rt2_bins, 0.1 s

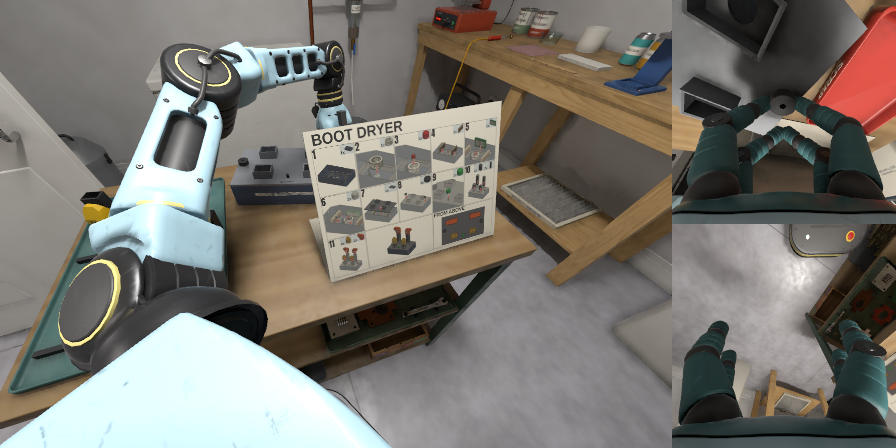R 381 -261 184, 0 0 -100, 0 100 0, 112, tips 19 -66 131, 19 66 131, -19 66 131, -19 -66 131. L 538 427 100, -6 -26 -96, 97 -23 0, 21, tips 19 17 130, 19 -20 131, -19 -6 129, -19 4 129. Base. Head 42 48. Camera 111 53 471, 49 45 -74, 67 -74 0

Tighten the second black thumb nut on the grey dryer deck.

0 128 128 128 128 128 128 0 128 128 128 128 128 128 128 128 128 128 128 128 127 128 128 128 128 113 242 128 128 128 128 128 128 128 128 128 128 128 128 128 128 128 128 128
